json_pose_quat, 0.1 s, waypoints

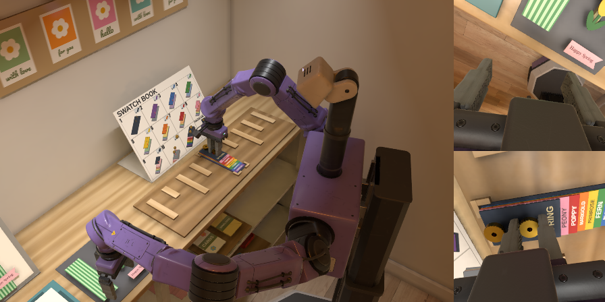R 489 -336 46, 0 0 -100, -95 32 0, 24. L 544 340 123, 0 0 -100, 0 -100 0, 94. Camera 69 904 1150, 22 -73 -65, -96 -28 0
{"right": {"position": [0.489, -0.336, 0.046], "rotation": [0.003, 0.583, -0.812, 0.000], "gripper": 0.024}, "left": {"position": [0.544, 0.340, 0.123], "rotation": [0.000, -1.000, 0.000, 0.000], "gripper": 0.094}}

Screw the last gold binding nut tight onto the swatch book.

{"right": {"position": [0.489, -0.336, 0.045], "rotation": [0.002, 0.443, -0.897, -0.002], "gripper": 0.000}, "left": {"position": [0.543, 0.340, 0.123], "rotation": [0.000, -1.000, -0.008, 0.000]}}
